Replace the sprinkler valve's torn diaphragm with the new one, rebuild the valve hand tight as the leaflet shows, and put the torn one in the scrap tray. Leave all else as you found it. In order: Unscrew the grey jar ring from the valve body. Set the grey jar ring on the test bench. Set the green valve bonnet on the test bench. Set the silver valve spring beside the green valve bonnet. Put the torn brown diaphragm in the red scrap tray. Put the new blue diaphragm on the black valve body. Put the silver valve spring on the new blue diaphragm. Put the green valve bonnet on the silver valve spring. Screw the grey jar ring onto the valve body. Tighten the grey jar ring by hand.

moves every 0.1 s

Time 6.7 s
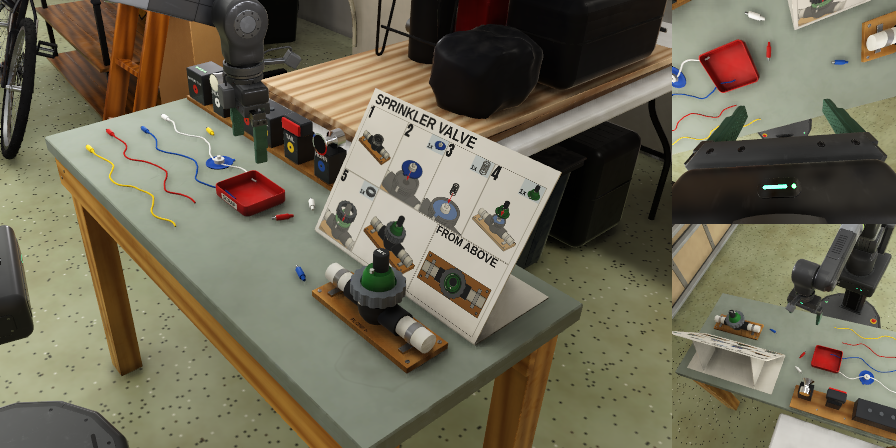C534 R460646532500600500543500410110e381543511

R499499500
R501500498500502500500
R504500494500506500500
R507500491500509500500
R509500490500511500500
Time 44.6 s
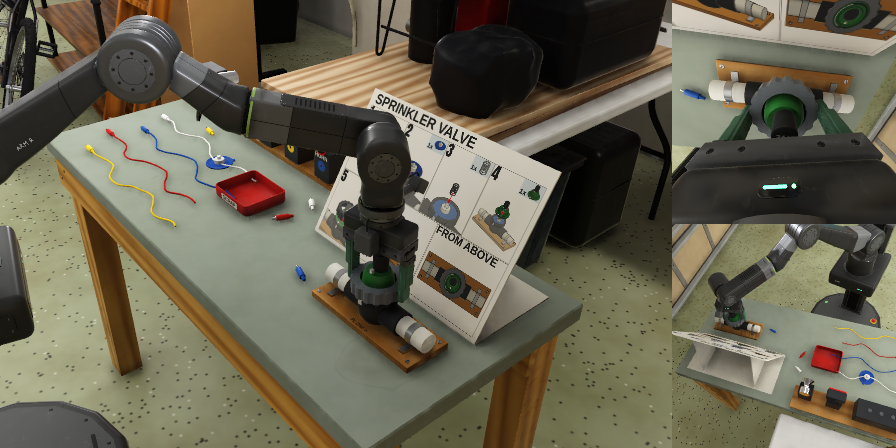C534 R516676469500600500579500439089e429587486

R499495501501487500500
hold
hold
R499495501501492500500
R499495501500483500500
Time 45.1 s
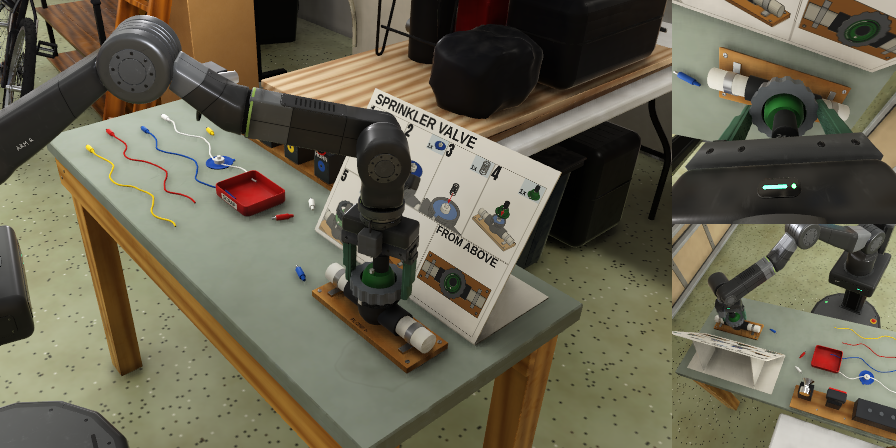C534 R516676469500600500588500453089e429587486

R499495501500476500500
R499496501500472500500
R499496501500468500500
R499496501500466500500
R499496501500464500500
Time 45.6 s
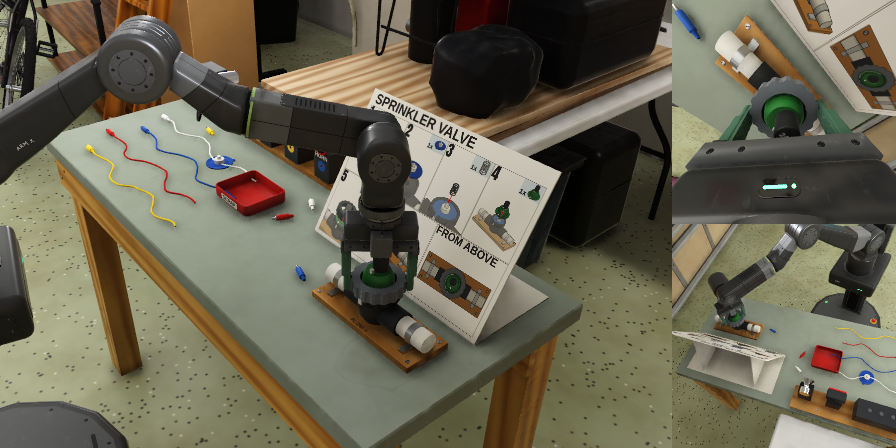C534 R516676469500600500600500504089e430587486

R499496501500463500500
R499495501500462500500
R498495501500462500500
R498496501500463500500
R498501501500464500500
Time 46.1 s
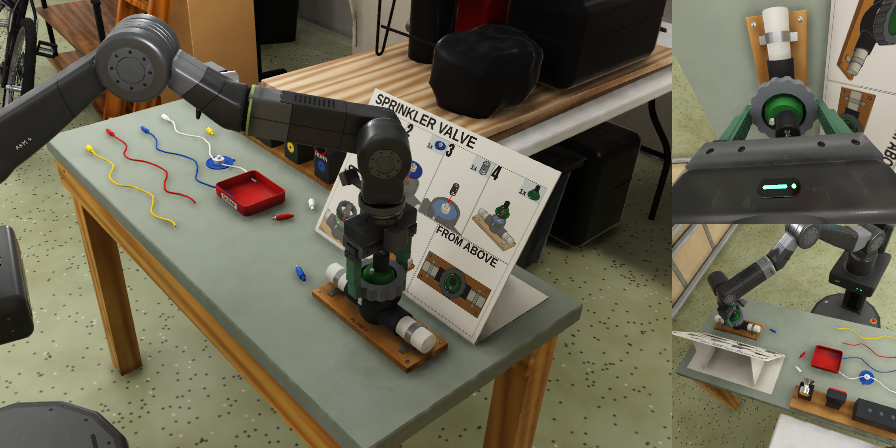C534 R516674469500600500579500562089e429587486

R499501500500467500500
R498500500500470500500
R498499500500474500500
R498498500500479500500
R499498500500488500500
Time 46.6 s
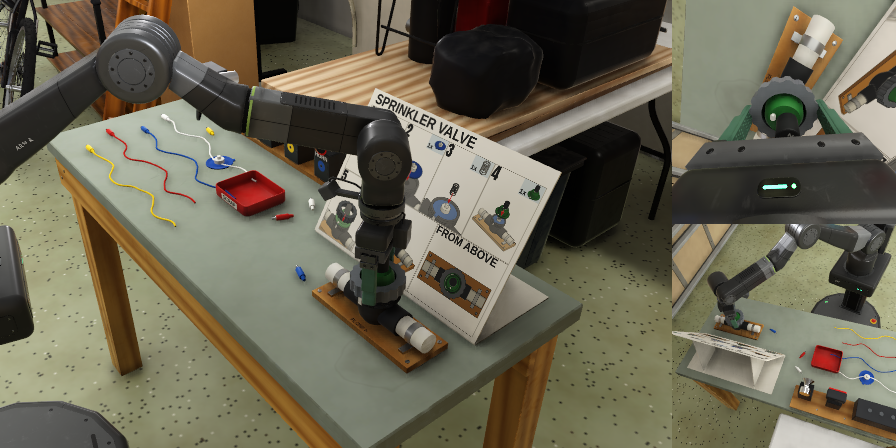C534 R516675469500600500531500595089e429587486

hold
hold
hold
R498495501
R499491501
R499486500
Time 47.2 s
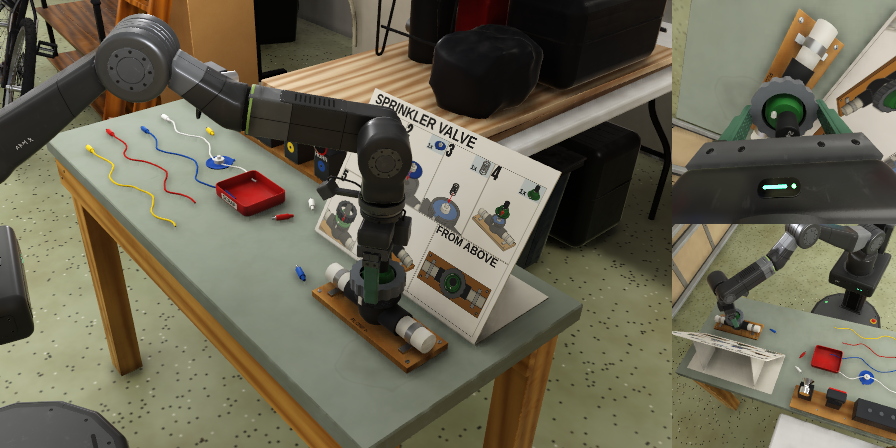C534 R516673469500600500528500596089e429586486

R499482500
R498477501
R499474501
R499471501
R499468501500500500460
